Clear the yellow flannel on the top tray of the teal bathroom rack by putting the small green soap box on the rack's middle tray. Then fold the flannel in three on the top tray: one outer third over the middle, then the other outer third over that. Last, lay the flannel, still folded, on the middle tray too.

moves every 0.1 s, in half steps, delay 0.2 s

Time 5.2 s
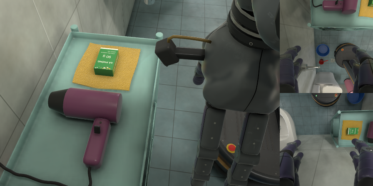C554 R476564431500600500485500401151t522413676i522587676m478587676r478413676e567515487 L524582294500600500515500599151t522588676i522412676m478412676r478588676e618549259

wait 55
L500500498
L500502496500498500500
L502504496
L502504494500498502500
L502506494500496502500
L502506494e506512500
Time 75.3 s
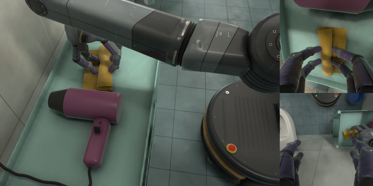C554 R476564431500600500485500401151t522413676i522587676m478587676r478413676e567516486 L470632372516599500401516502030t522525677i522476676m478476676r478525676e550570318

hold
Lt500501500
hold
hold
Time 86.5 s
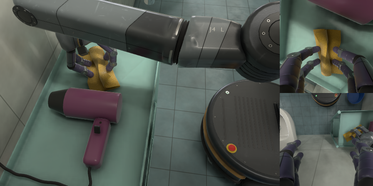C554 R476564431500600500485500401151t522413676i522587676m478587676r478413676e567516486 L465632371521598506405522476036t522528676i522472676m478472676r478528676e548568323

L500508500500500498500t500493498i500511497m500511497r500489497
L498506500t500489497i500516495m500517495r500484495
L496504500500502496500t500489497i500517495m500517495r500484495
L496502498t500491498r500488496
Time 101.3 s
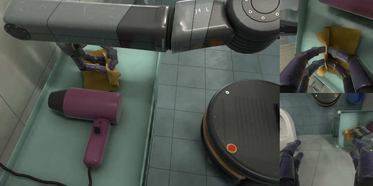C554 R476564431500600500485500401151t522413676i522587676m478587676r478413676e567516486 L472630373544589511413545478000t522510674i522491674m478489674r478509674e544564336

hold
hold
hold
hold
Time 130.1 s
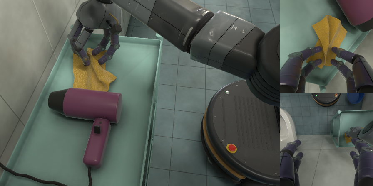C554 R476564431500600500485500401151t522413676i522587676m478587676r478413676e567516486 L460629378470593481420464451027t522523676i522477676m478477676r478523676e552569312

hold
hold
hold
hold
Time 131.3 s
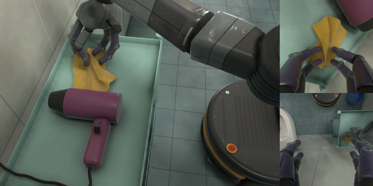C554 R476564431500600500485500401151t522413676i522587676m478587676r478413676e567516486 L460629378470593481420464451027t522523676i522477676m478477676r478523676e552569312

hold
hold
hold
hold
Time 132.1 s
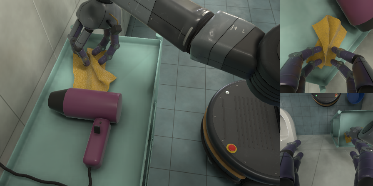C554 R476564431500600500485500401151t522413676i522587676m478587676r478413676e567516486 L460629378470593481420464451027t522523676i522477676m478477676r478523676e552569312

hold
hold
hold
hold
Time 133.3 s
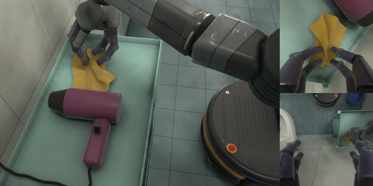C554 R476564431500600500485500401151t522413676i522587676m478587676r478413676e567516486 L460629378471595486414468460023t522521675i522479675m478479675r478521675e553569311

L500500502500502500500t500491497i500513496m500513496r500487496
Lt500500501i500499501m500499501r500501501
Lt500503501r500505502
Lt500505502i500492503m500492503
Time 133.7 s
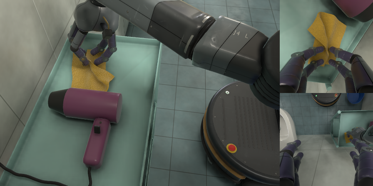C554 R476564431500600500485500401151t522413676i522587676m478587676r478413676e567516486 L459630378471595489411469466011t522516674i522486674m478486674r478514674e553569310

hold
hold
hold
hold
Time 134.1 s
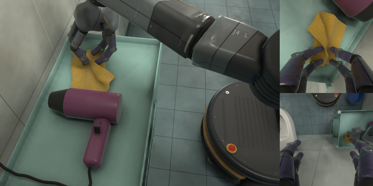C554 R476564431500600500485500401151t522413676i522587676m478587676r478413676e567516486 L459630378471595489411469467018t522519676i522482676m478482676r478519676e553569310

hold
hold
hold
hold
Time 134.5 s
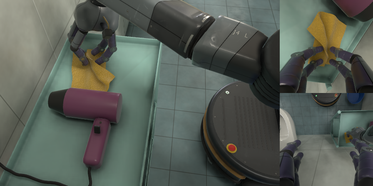C554 R476564431500600500485500401151t522413676i522587676m478587676r478413676e567516486 L459630378471595489411469467018t522519676i522481676m478481676r478519676e553569310

hold
L498498498500502502500t500503500i500497500m500497500r500502500
L494496494500504504500t500504500i500496500m500496500r500504500
L490494492498508504500t500505500i500495500m500495500r500505500
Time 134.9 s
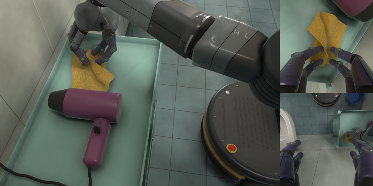C554 R476564431500600500485500401151t522413676i522587676m478587676r478413676e567516486 L459630378471595489411469467018t522519676i522481676m478481676r478519676e553569310

L488494492498510504500m500496500
L488496488498510506500t500504500i500496500m500496500r500504500
L488496486498512506500
L492496482500512502500
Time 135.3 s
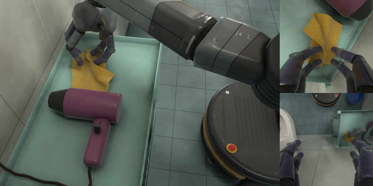C554 R476564431500600500485500401151t522413676i522587676m478587676r478413676e567516486 L457629377468594490410467471028t522524676i522477676m478477676r478523676e554569309

L496496482500510500500
L500498482500508500500
L502498484
L502500490500502500500
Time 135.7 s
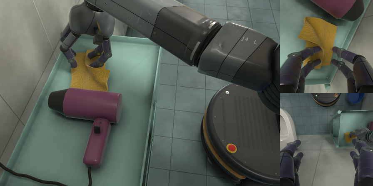C554 R476564431500600500485500401151t522413676i522587676m478587676r478413676e567516486 L455628373465593492409464479033t522526676i522474676m478474676r478526676e555568306

L502500498
hold
hold
hold
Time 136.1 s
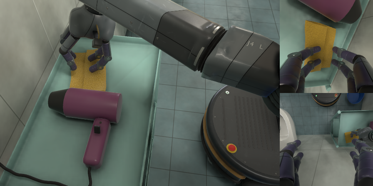C554 R476564431500600500485500401151t522413676i522587676m478587676r478413676e567516486 L455628371465593493408464482033t522526676i522474676m478474676r478526676e556568304

hold
hold
hold
hold
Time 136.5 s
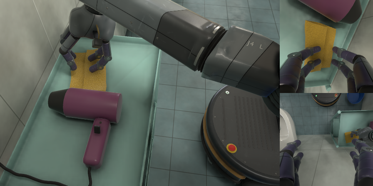C554 R476564431500600500485500401151t522413676i522587676m478587676r478413676e567516486 L455628371465593493408464481033t522526676i522474676m478474676r478526676e556568304

hold
hold
hold
hold
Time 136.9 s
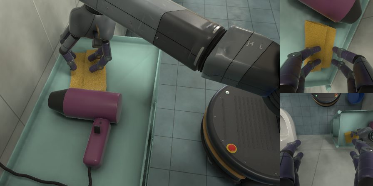C554 R476564431500600500485500401151t522413676i522587676m478587676r478413676e567516486 L455628371465593493408464481033t522526676i522474676m478474676r478526676e556568304

hold
hold
hold
hold
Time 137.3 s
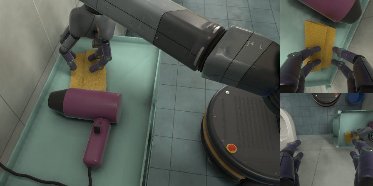C554 R476564431500600500485500401151t522413676i522587676m478587676r478413676e567516486 L455628371465593493408464481033t522526676i522474676m478474676r478526676e556568304

hold
hold
hold
hold
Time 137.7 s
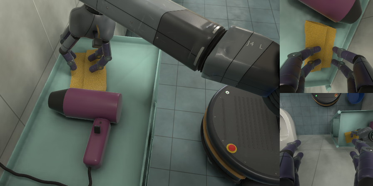C554 R476564431500600500485500401151t522413676i522587676m478587676r478413676e567516486 L455628371465593493408464481033t522526676i522474676m478474676r478526676e556568304

hold
hold
hold
hold
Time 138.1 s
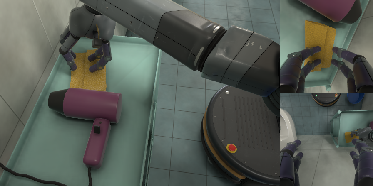C554 R476564431500600500485500401151t522413676i522587676m478587676r478413676e567516486 L455628371465593493408464481033t522526676i522474676m478474676r478526676e556568304

hold
hold
hold
hold
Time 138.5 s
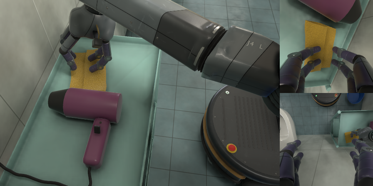C554 R476564431500600500485500401151t522413676i522587676m478587676r478413676e567516486 L455628371465593493408464481033t522526676i522474676m478474676r478526676e556568304

hold
hold
hold
hold
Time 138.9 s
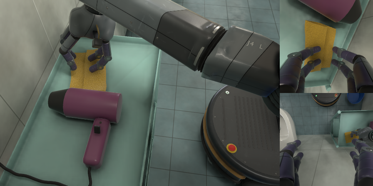C554 R476564431500600500485500401151t522413676i522587676m478587676r478413676e567516486 L455628371465593493408464481033t522526676i522474676m478474676r478526676e556568304

hold
hold
hold
hold
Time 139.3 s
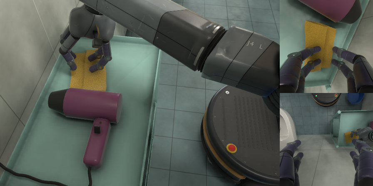C554 R476564431500600500485500401151t522413676i522587676m478587676r478413676e567516486 L455628371465593493408464481033t522526676i522474676m478474676r478526676e556568304

hold
hold
hold
hold
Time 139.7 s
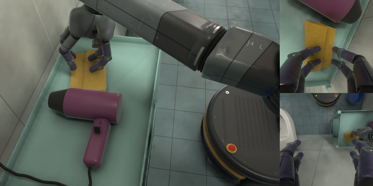C554 R476564431500600500485500401151t522413676i522587676m478587676r478413676e567516486 L455628371465593493408464481033t522526676i522474676m478474676r478526676e556568304

hold
hold
L496506498502502496500t500501500i500499500m500498500r500502500
L494512498502504494500t500503500i500497500m500497500r500503500
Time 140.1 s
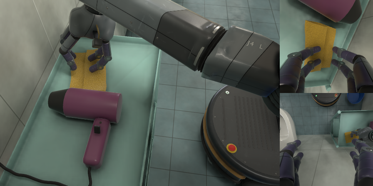C554 R476564431500600500485500401151t522413676i522587676m478587676r478413676e567516486 L455628371465593493408464481033t522526676i522474676m478474676r478526676e556568304

L494512500502504494500
L496510502502504494500t500503500i500497500m500497500r500503500
L500506500500504498500
L506504502500504500500i500498500
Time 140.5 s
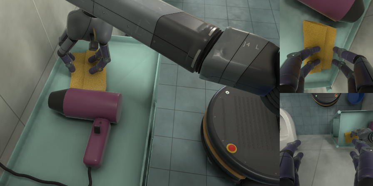C554 R475564431500600500485500401151t522413676i522587676m478587676r478413676e567516486 L454630371468595495407468483037t522529676i522472676m478472676r478528676e556569305

L512504504500504500500i500497500m500497500
L516502506500504500500
L518502508500504500500m500496501
L520502510500506500500i500497501
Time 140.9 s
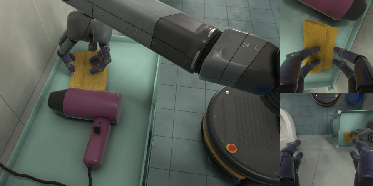C554 R476564431500600500485500401151t522413676i522587676m478587676r478413676e567516486 L455630372469595496406469486039t522530676i522472675m478472675r478530676e556569305

L522502510500506500500i500497501
L522502510500506500500m500497501
L522504510500506500500i500497501m500497501
L522504510500506500500
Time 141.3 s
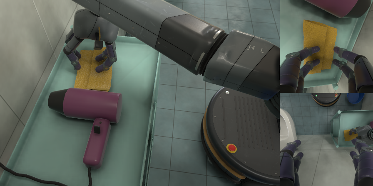C554 R476564431500600500485500401151t522413676i522587676m478587676r478413676e567516486 L459630374469595497406469490040t522530676i522471675m478470676r478530676e557569303

L520504508500506498500i500497501
L518504508500506498500
L514504506i500497501
L510504504m500497500
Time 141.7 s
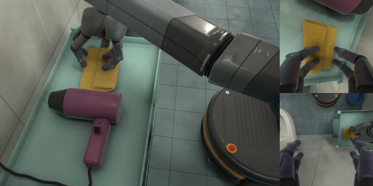C554 R476564431500600500485500401151t522413676i522587676m478587676r478413676e567516486 L464630376469595499405469494041t522530676i522470676m478470676r478530676e559570301

L504500500500502494500
L500494500500502488500i500497501
L496482500500500488500m500497501
L492474500500500488500m500499500
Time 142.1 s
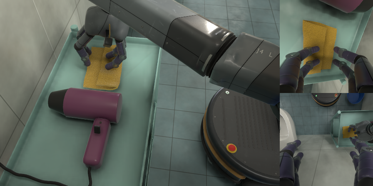C554 R476564431500600500485500401151t522413676i522587676m478587676r478413676e567516486 L466630376471596499404471496041t522530676i522470676m478470676r478530676e559570300

L488472498502500484500i500501499m500502500
L484478496502498480500i500502499
L482484498500500478500
L484486500500500478500
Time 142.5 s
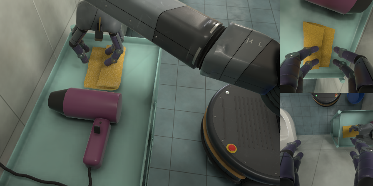C554 R476564431500600500485500401151t522413676i522587676m478587676r478413676e567516486 L464625376481598500402481496043t522530676i522468677m478468676r478530676e555568305

L488490500502500482500i500501500
L492492500502500488500
L496494498500500494500
hold
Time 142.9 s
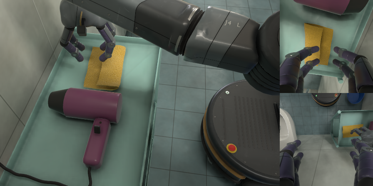C554 R475564431500600500485500401151t522413676i522587676m478587676r478413676e567516486 L462623376497600500400497496042t522530676i522469676m478469676r478530676e550565315

hold
hold
hold
hold
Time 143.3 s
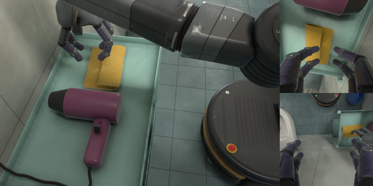C554 R476564431500600500485500401151t522413676i522587676m478587676r478413676e567516486 L461622376500600500400500496041t522530676i522470676m478469676r478530676e549564317

hold
hold
hold
hold
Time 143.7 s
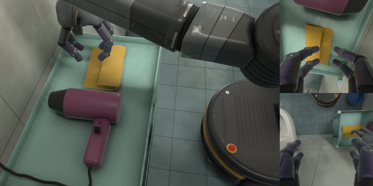C554 R476564431500600500485500401151t522413676i522587676m478587676r478413676e567516486 L461622376500600500400500496041t522530676i522470676m478469676r478530676e549564317

hold
hold
hold
hold
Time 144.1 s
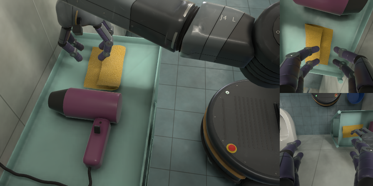C554 R476564431500600500485500401151t522413676i522587676m478587676r478413676e567516486 L461622376500600500400500496041t522530676i522470676m478469676r478530676e549564317

hold
hold
hold
hold
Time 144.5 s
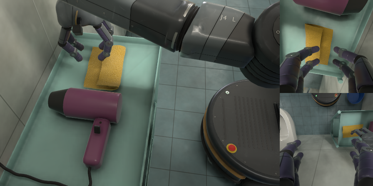C554 R476564431500600500485500401151t522413676i522587676m478587676r478413676e567516486 L461622376500600500400500496041t522530676i522470676m478469676r478530676e549564317

hold
hold
hold
hold
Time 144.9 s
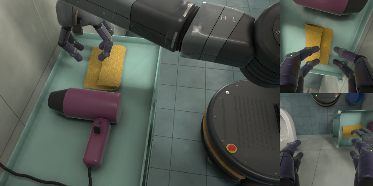C554 R476564431500600500485500401151t522413676i522587676m478587676r478413676e567516486 L461622376500600500400500496041t522530676i522470676m478469676r478530676e549564317

hold
hold
hold
hold
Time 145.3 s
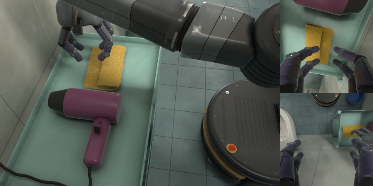C554 R476564431500600500485500401151t522413676i522587676m478587676r478413676e567516486 L461622376500600500400500496041t522530676i522470676m478469676r478530676e549564317

hold
hold
hold
hold
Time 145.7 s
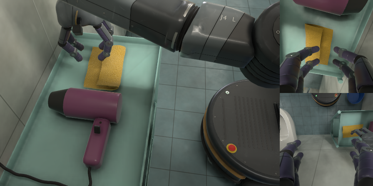C554 R476564431500600500485500401151t522413676i522587676m478587676r478413676e567516486 L461622376500600500400500496041t522530676i522470676m478469676r478530676e549564317

hold
hold
hold
hold
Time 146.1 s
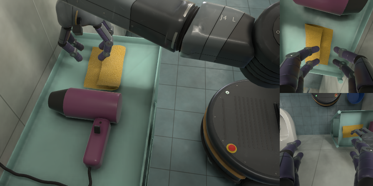C554 R476564431500600500485500401151t522413676i522587676m478587676r478413676e567516486 L461622376500600500400500496041t522530676i522470676m478469676r478530676e549564317

hold
hold
hold
hold
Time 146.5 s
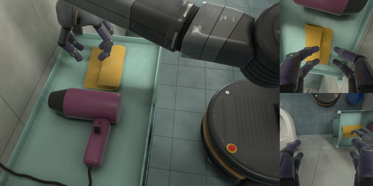C554 R476564431500600500485500401151t522413676i522587676m478587676r478413676e567516486 L461622376500600500400500496041t522530676i522470676m478469676r478530676e549564317

hold
hold
hold
L498516502500506496500t500498499i500503499m500504499r500497499
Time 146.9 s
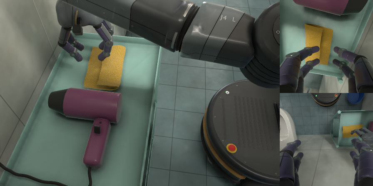C554 R476564431500600500485500401151t522413676i522587676m478587676r478413676e567516486 L461622376500600500400500496041t522530676i522470676m478469676r478530676e549564317

L494532504500510494500t500494499i500508498m500508498r500492498
L494544506500510494500t500498500i500502500m500503500r500497500
L496546504500508494500t500496499i500506499m500505499r500494499
L498538502t500502501i500497501m500497501r500503501
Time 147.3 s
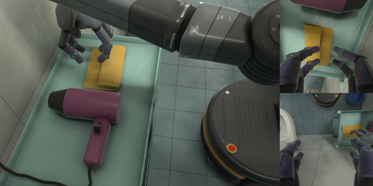C554 R476564431500600500485500401151t522413676i522587676m478587676r478413676e567516486 L461625376503600500400503500036t522528675i522472675m478473675r478528675e548565319

L498524500i500497501m500497501
L500512500
Li500499501m500499501r500501501
L504506500t500497499i500504499m500504499r500495499
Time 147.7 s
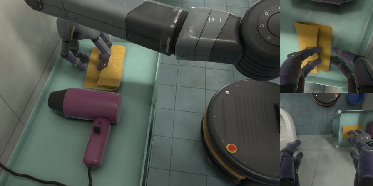C554 R475564431500600500485500401151t522413676i522587676m478587676r478413676e567516486 L460633377506600500400506503034t522527676i522474675m478474675r478526675e548567323

L506506498t500493498i500510497m500510497r500489497
L506506498500500498500t500485495i500520493m500520493r500478493
L506504500t500479492i500529488m500529488r500471488
L506504500500500498500t500480492i500527488m500527488r500473488
